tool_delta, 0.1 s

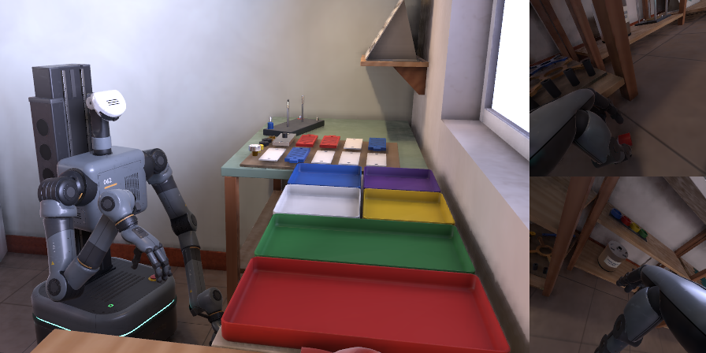R -332 678 1373, 0 100 0, 88 0 -47, 96, tips 17 -13 122, 29 106 123, 6 107 125, -18 107 121. L -161 1153 1610, -19 93 -30, -82 2 57, 21, tips 17 -20 124, 26 -72 125, 6 -44 75, -13 -40 67. Base. Camera 1198, 0 28 96, 100 0 0

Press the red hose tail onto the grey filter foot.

R500500500 L496499505498498499499t500500500i501500500m500500500r500500500 B500500500
